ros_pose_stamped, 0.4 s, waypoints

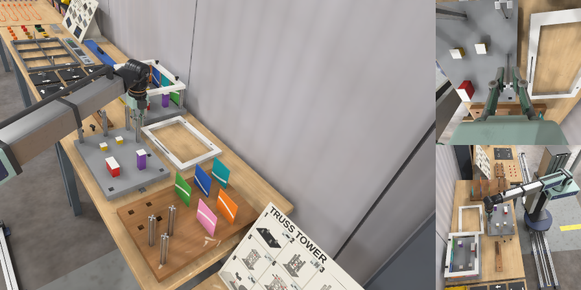R 233 -792 102, 0 1 -100, -20 -98 -1, 15. Base. Camera -575 -186 805, 44 -66 -61, -75 -64 15
pose: {position: {x: 0.2328, y: -0.7915, z: 0.1017}, orientation: {x: -0.995, y: 0.099, z: -0.002, w: 0.003}}
gripper: {position: 0.0153}
base: {forward: 0.0000, left: 0.0000, turn_left: 0.000}

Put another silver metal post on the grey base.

pose: {position: {x: 0.2327, y: -0.7917, z: 0.1011}, orientation: {x: -0.995, y: 0.095, z: -0.002, w: 0.000}}
gripper: {position: 0.0365}
base: {forward: 0.0004, left: -0.0003, turn_left: 0.000}
